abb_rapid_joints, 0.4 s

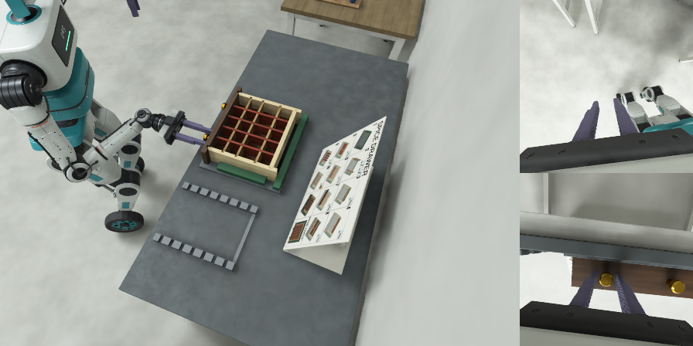R joints 2 16 -30 107 -70 -64 81, 553 -287 52, 87 -50 0, 50 87 3, 45. L joints -38 110 61 125 115 -97 47, 331 301 196, 0 0 -100, -9 -100 0, 34. Torso joints 353. Base. Camera 624 -1028 1021, 9 50 -86, 99 -17 0
T_ROB_R: MoveAbsJ [2.0,16.3,-30.2,107.1,-69.8,-64.0,80.7], vmax, fine, tool0;
T_ROB_R: g_MoveTo 45.0;
T_ROB_L: MoveAbsJ [-38.5,110.3,61.0,124.9,115.0,-96.9,47.3], vmax, fine, tool0;
T_ROB_L: g_MoveTo 34.4;
Set_torso [353.1];
Set_base [0.0,0.0,0.0];

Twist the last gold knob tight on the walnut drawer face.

T_ROB_R: MoveAbsJ [3.7,18.9,-32.9,107.3,-67.6,-67.0,53.1], vmax, fine, tool0;
Set_base [0.2,0.0,0.0];
